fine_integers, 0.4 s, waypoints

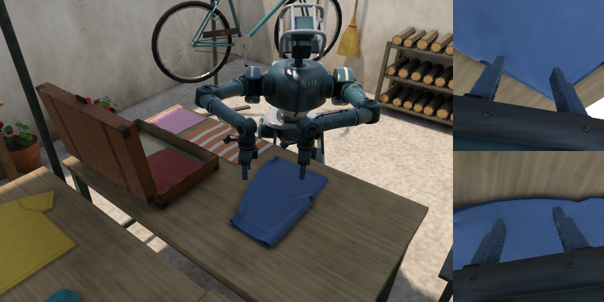R 533 -215 101, 1 0 -100, -99 11 -1, 61. L 510 11 97, -1 1 -100, -99 11 1, 59. Base. Camera 1720 -152 1013, -82 -10 -56, -10 99 -2
53336,-21455,10121,-20899,23391,-78,6061,50959,1055,9739,21009,-23346,-138,5914,0,0,0

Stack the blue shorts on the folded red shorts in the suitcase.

51408,-18881,8293,-18062,25642,-36,6061,54899,1475,8024,18135,-25689,-127,6089,2,-1,-1
